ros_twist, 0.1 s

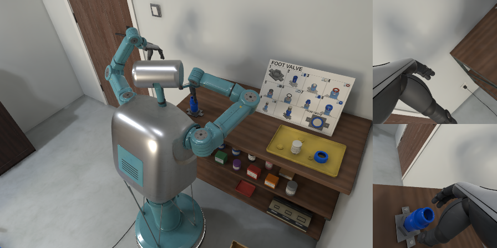R 432 75 128, 1 -1 -100, 67 74 0, 70, tips 15 5 124, 24 89 125, 6 89 125. L 440 369 261, 0 0 -100, -100 0 0, 96, tips 15 12 123, 21 -106 124, 4 -106 125. Base. Camera -436 -739 999, 51 54 -67, 66 -75 -10

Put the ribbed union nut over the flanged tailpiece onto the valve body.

right_twist: {linear: {x: 0.047, y: -0.250, z: 0.041}, angular: {x: 0.00, y: -0.01, z: -0.44}}
right_gripper: {position: 0.070}
right_thumb: {thumb_x: 0.000, thumb_y: 0.000, thumb_z: 0.000}
right_index: {index_x: 0.000, index_y: 0.000, index_z: 0.000}
right_middle: {middle_x: 0.000, middle_y: 0.000, middle_z: 0.000}
left_twist: {linear: {x: 0.000, y: 0.000, z: 0.000}, angular: {x: 0.00, y: 0.00, z: 0.00}}
left_gripper: {position: 0.096}
left_thumb: {thumb_x: 0.000, thumb_y: 0.000, thumb_z: 0.000}
left_index: {index_x: 0.000, index_y: 0.000, index_z: 0.000}
left_middle: {middle_x: 0.000, middle_y: 0.000, middle_z: 0.000}
cmd_vel: {linear: {x: 0.000, y: 0.000}, angular: {z: 0.00}}
